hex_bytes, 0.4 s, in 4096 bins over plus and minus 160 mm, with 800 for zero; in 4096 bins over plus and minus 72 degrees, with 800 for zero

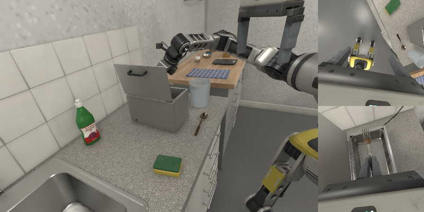R -37 278 772, -53 79 32, 52 0 85, 9. L 217 102 394, 0 100 0, -27 0 96, 110. Camera 504, -5 48 88, 99 11 0

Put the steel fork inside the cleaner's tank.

7D27EA869800800800FFF8007FF800800800800000
